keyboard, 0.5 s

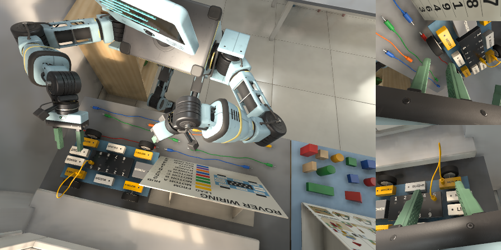R -362 647 191, -8 68 -73, -99 0 11, 56. L -69 657 230, -44 90 -2, -76 -39 -53, 28. Base. Camera 1565, 4 92 39, 100 -5 0

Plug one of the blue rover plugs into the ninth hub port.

R> d59 f11 w99 i12 q1 l1 z9 L> d27 f15 w1 i13 q14 j8
